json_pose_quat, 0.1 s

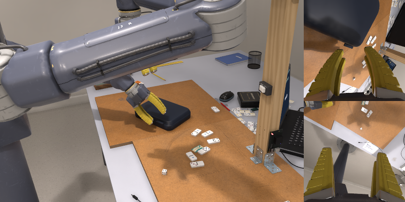R 429 -124 1166, 0 0 -100, 6 -100 0, 110. L 643 61 830, 41 -50 -77, 62 -46 63, 56. Camera -47 -860 1503, 52 72 -46, 79 -61 -6
{"right": {"position": [0.429, -0.124, 1.166], "rotation": [0.001, -1.000, -0.028, 0.000], "gripper": 0.110}, "left": {"position": [0.643, 0.061, 0.830], "rotation": [0.332, 0.851, 0.399, 0.083], "gripper": 0.056}}

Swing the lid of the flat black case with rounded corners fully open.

{"left": {"position": [0.645, 0.059, 0.827], "gripper": 0.055}}
